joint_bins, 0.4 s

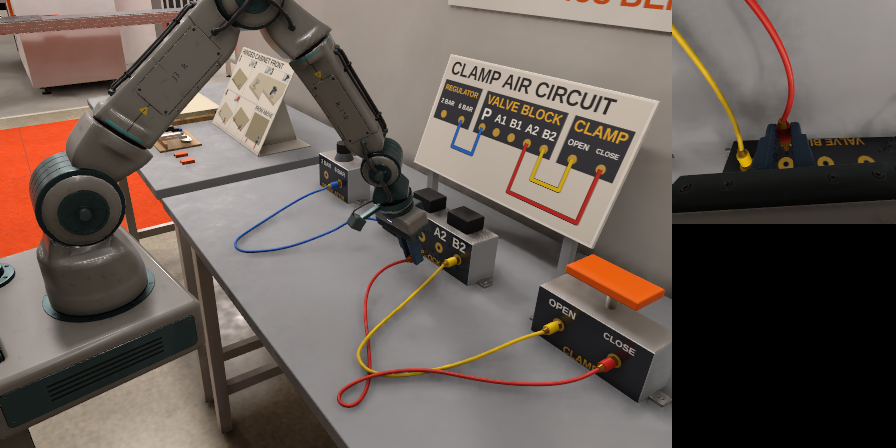R joints 8 42 -12 108 38 13 -44, 604 -166 46, 34 -10 -94, 13 99 -5, 15. Torso joints 575. Base. Camera -99 -787 599, 56 69 -46, 77 -63 -1

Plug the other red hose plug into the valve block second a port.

119 134 115 115 137 141 127 0 129 128 128 128
